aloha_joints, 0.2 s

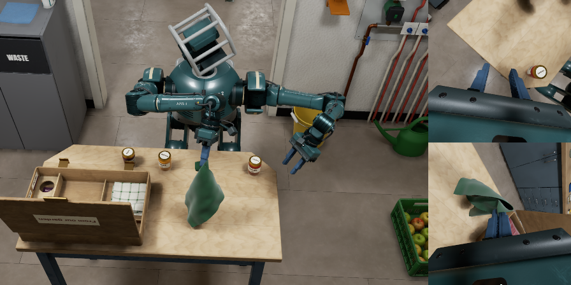R joints 123 4 -83 73 82 -103 -6, 518 12 295, 59 -15 -79, 75 -27 61, 2. L joints 108 76 -78 100 117 -90 -29, 437 327 190, 27 -46 -85, -87 -50 0, 40. Torso joints 254. Base. Camera 1552 27 1586, -66 1 -75, -2 100 3
[1.891, 1.327, -1.369, 1.743, 2.047, -1.573, -0.503, 0.36, 2.155, 0.062, -1.453, 1.266, 1.425, -1.801, -0.111, 0.02, 0.254, 0.000, 0.000, 0.000]

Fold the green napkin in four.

[1.892, 1.326, -1.369, 1.743, 2.047, -1.574, -0.502, 0.36, 2.229, 0.055, -1.479, 1.272, 1.423, -1.811, -0.240, 0.00, 0.254, 0.000, 0.000, 0.000]
